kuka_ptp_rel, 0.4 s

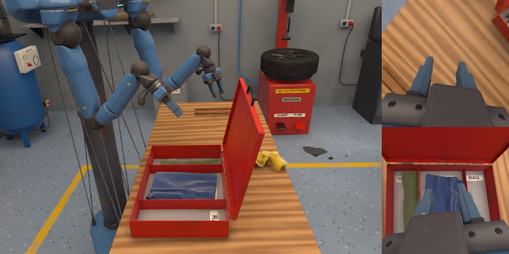R joints -22 3 138 -5 -99 -21, 488 -67 354, 65 17 -74, 54 -79 29, 42. L joints 21 5 130 2 -115 -43, 452 352 289, 33 9 -94, -36 -91 -22, 42. Torso joints 845. Base. Camera 1117 -940 834, -49 74 -45, 85 53 -4

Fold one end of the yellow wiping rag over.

R: PTP_REL {A1 0.17, A2 -0.08, A3 0.09, A4 0.14, A5 0.02, A6 -0.08}
L: PTP_REL {A1 -0.15, A2 -0.03, A3 0.12, A4 -0.10, A5 -0.05, A6 0.09}
SET_base({forward -0.4, left 23.3, turn_left 0.82})
